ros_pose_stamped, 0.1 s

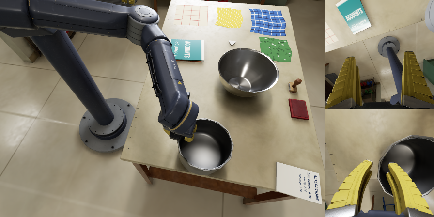R 574 -506 126, 9 19 -98, 91 -42 0, 39. L 446 -21 370, 0 0 -100, -44 -90 0, 110. Camera 522 -770 758, -1 51 -86, 100 -6 -5
right_pose: {position: {x: 0.5743, y: -0.5061, z: 0.1263}, orientation: {x: -0.837, y: -0.537, z: -0.087, w: 0.056}}
right_gripper: {position: 0.0395}
left_pose: {position: {x: 0.4463, y: -0.0214, z: 0.3696}, orientation: {x: 0.974, y: -0.226, z: 0.000, w: 0.001}}
left_gripper: {position: 0.1101}

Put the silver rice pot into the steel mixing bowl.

right_pose: {position: {x: 0.5755, y: -0.5054, z: 0.1042}, orientation: {x: -0.838, y: -0.536, z: -0.087, w: 0.056}}
right_gripper: {position: 0.0357}
